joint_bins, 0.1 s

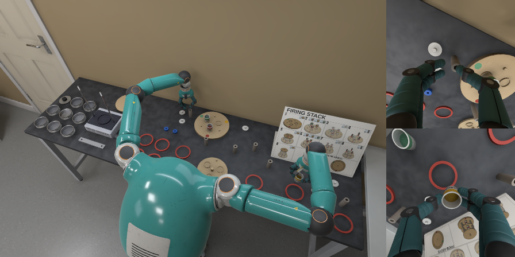R joints 124 128 -96 113 102 -87 -48, 358 -521 112, 0 -1 -100, 52 85 0, 26, tips 0 -22 145, 12 21 147, -12 22 147. L joints 130 54 -100 68 -68 79 -33, 641 182 89, 1 -2 -100, 33 -94 2, 20, tips 0 19 145, 12 -18 146, -12 -18 146. Torso joints 341. Base. Camera -323 -292 1200, 57 26 -78, 37 -93 -5

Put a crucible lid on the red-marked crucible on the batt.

128 118 131 132 129 129 144 23 128 128 128 128 128 128 128 128 128 125 132 125 128 129 123 131 41 128 131 129 128 126 129 128 126 129 129 128 128 128
